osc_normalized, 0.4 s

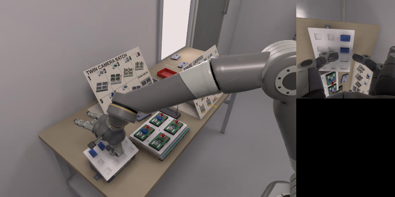R 678 280 137, 49 8 -87, 86 13 50, 38, tips 0 -32 158, 30 125 157, 0 29 160, -30 125 157. Base. Camera 166 517 739, 59 -55 -59, -68 -73 0

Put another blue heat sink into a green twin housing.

[0.034, 0.000, -0.055, 0.000, 0.000, 0.000, 0.50, 0.000, 0.000, 0.000, 0.000, 0.000, 0.000, 0.000, 0.000, 0.000, 0.000, 0.000, 0.000, 0.000, 0.000, 0.000]
